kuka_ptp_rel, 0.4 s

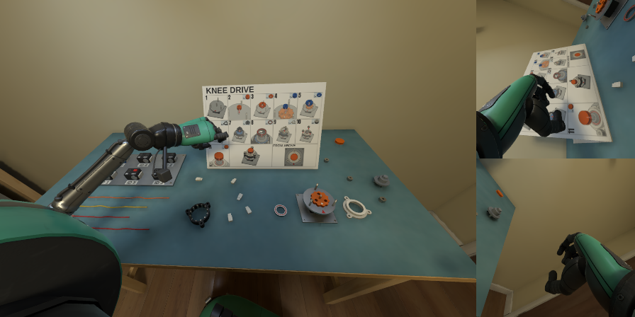R joints 113 119 -121 135 -1 -27 54, 454 -438 132, 62 -33 -71, 79 23 57, 22, tips 17 21 107, 17 73 108, 6 44 75, -10 40 66, -22 39 59. L joints -6 53 18 130 70 -46 -46, 491 273 136, 66 4 -75, -45 83 -34, 16, tips 17 -25 106, 17 -68 107, 6 -44 74, -10 -40 66, -22 -39 59. Torso joints 242. Base. Head 22 36. Camera 136 33 450, 67 30 -68, 37 -93 -5

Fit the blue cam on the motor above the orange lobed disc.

R: PTP_REL {A1 0.08, A2 -0.02, A3 -0.19, A4 -0.05, A5 -0.17, A6 0.00, A7 0.08}
L: PTP_REL {A1 -0.11, A2 -0.77, A3 8.10, A4 -13.06, A5 6.00, A6 -3.84, A7 5.01}
L: GRIP(15.4)
L: SET_index({index_x 0.1, index_y -0.4, index_z 1.2})
